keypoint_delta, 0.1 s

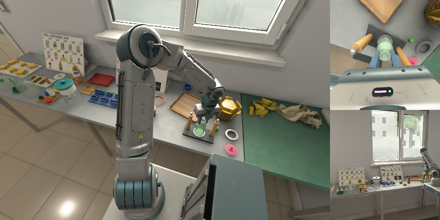R 201 605 451, 0 100 1, 99 0 17, 30. Base. Head -72 49. Camera 733, 0 75 66, 100 0 0

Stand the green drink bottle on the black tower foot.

R499503500511500501491500498 B500500500
